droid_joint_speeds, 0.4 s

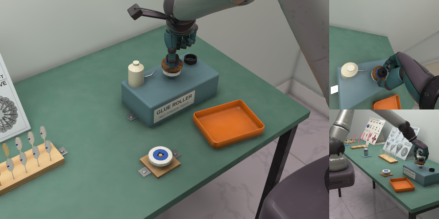R joints -40 39 -35 96 -14 26 63, 611 62 142, 0 0 -100, 81 -58 0, 27, tips 15 18 124, 15 76 125, 6 44 74, -10 40 66, -21 39 60. Torso joints 630. Camera -166 581 791, 63 -41 -66, -51 -86 4

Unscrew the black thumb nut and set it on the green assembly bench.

[0.00, 0.00, 0.00, 0.00, 0.00, 0.00, 0.00, 0.82, 0.000, 0.017, 0.000, 0.001, -0.017, 0.000, 0.000, 0.000, 0.000, 0.000, 0.000, 0.000, 0.000, 0.000, 0.000, 0.000]
